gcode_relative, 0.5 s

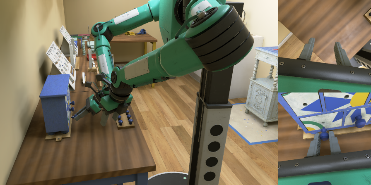R 557 46 68, 80 12 -59, 15 -99 1, 20. L 390 297 185, 29 -31 -90, -74 -68 0, 46. Base. Camera 343 1092 625, -7 -92 -39, -100 7 1

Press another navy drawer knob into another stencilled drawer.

T1 G91 G1 X3.8 Y0.2 Z1.1 A-0.1 B-0.4 C0.0 S10.3
